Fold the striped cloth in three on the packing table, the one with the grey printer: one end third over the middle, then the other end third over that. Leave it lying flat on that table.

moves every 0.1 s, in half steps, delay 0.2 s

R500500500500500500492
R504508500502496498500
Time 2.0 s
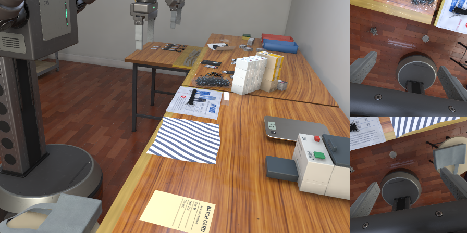C525 R477556497500600500479500402110e416487481 L502559615500600500479500402110e454489655

R510522501502490494479e493502485
R516540499505482488500e488510467
R520552497507476482480e487524451
R522570498509472481500e490544437
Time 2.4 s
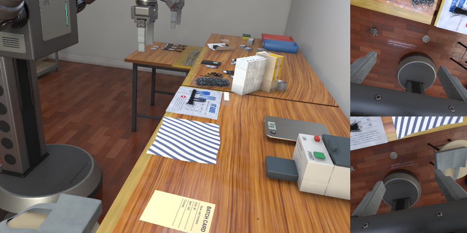C525 R479560497504600502486502401089e416488478 L502559615500600500479500402110e454489654

R522584498509470481474e495554435
R522592498508470478500e496560440
R522592498506472478474e496562444
R522594500506472476500e498566450
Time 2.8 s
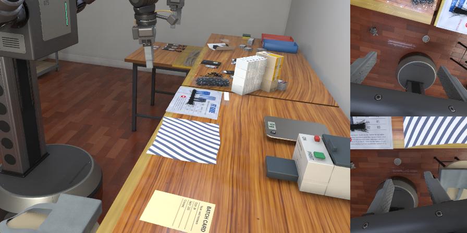C525 R483576496516598510507509401049e415497466 L502559615500600500479500402110e454489654

R524594500504472476492e499566456
R524596502504470476500e501568462
R526590504502472476500e502566468
R526582506502472474500e500562472
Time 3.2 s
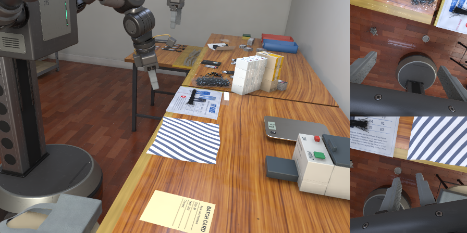C525 R488595496528595517527509404027e415510458 L502559615500600500479500402110e454489654

R524566508500472474500
R520548507500476476500
R518534507499482480500
R512522505501488488500
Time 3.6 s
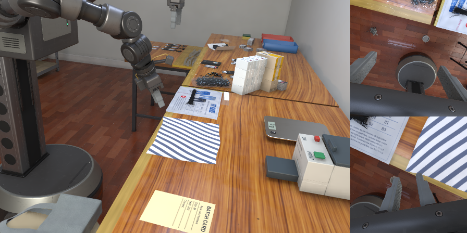C525 R492609498539589523546503411027e415521453 L502559615500600500479500402110e454489654

R506508502500494494500
hold
hold
hold
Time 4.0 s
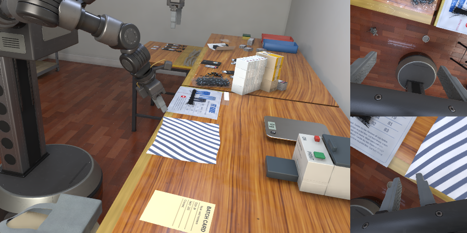C525 R494611499543586526551501414027e415524452 L502559615500600500479500402110e454489654

R510512505
R519522511
R525530516
R525528516
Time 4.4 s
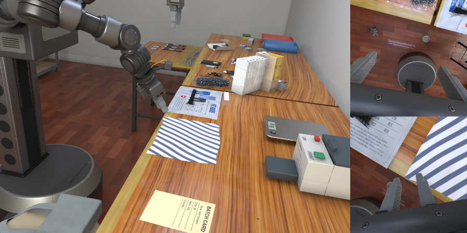C525 R495613499543586526550501414027e417526453 L501559615500600500479500402110e454489654

R517526511
R510520507
R504516500
R502512500
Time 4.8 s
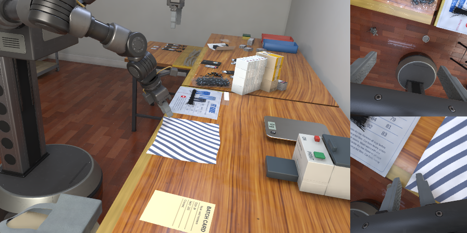C525 R499619502543586526550501414027e421530457 L502559615500600500479500402110e454489654

R500508500
R498506500500500500493
R500506496
R502506494500500502486
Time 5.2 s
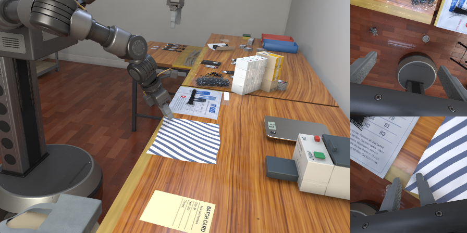C525 R500620502544586526550500414027e421531457 L501559615500600500479500402110e454489654

R503508492
R503508492500500502493
R503508490
R503508492500500502495
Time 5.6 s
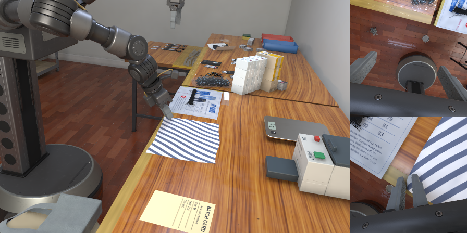C525 R500620500544586526550500414004e421531457 L501559615500600500479500402110e454489654

R501508492
R500506494
R500506494
hold
